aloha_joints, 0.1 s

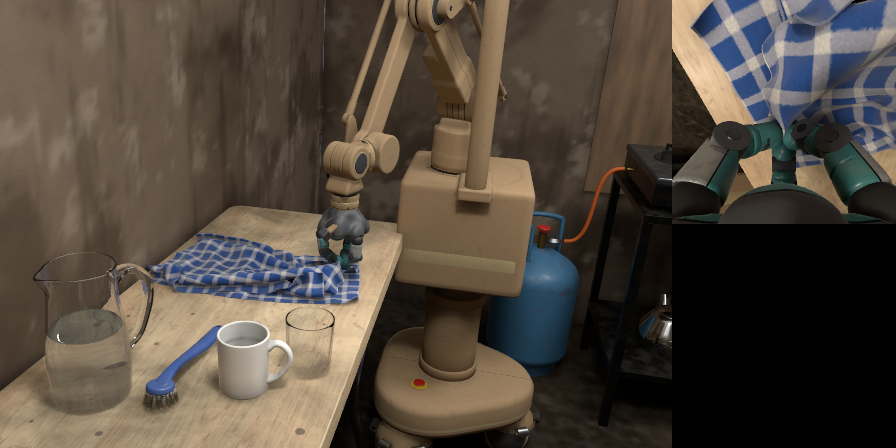R joints -67 49 151 0 90 107, 238 498 49, -1 0 -100, 77 -64 0, 0, tips 0 -13 114, 9 5 113, -8 4 112. Torso joints 64. Camera -14 1713 592, 20 -91 -35, -97 -23 4
[-1.173, 0.854, 2.628, 0.005, 1.572, 1.868, 0.00, 0.000, -0.013, 0.114, 0.009, 0.005, 0.113, -0.008, 0.004, 0.112, 0.064]

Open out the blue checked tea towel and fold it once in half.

[-1.168, 0.833, 2.624, 0.004, 1.573, 1.862, 0.00, 0.000, -0.005, 0.109, -0.001, -0.001, 0.103, 0.001, -0.001, 0.103, 0.064]
